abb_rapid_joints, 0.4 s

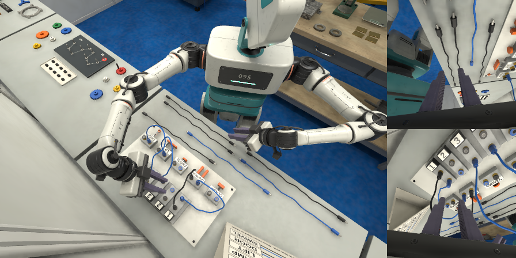R joints 99 32 -85 44 -64 99 98, 596 -230 1065, -5 47 -88, -99 -15 -2, 28. L joints 92 45 -93 119 -54 59 -58, 292 8 990, -36 -60 -72, 86 -51 0, 28. Torso joints 359. Base. Camera 737 -93 1767, -48 -9 -87, -19 98 0
T_ROB_R: MoveAbsJ [99.2,32.2,-84.8,43.7,-63.7,98.8,98.3], vmax, fine, tool0;
T_ROB_R: g_MoveTo 28.2;
T_ROB_L: MoveAbsJ [91.5,45.0,-93.5,119.3,-54.0,59.1,-57.7], vmax, fine, tool0;
T_ROB_L: g_MoveTo 28.5;
Set_torso [359.3];
Set_base [0.0,0.0,0.0];

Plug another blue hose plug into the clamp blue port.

T_ROB_R: MoveAbsJ [108.2,28.4,-85.7,44.5,-66.6,108.4,96.6], vmax, fine, tool0;
T_ROB_L: MoveAbsJ [90.3,29.7,-97.1,114.0,-58.3,48.6,-50.8], vmax, fine, tool0;
Set_torso [356.3];
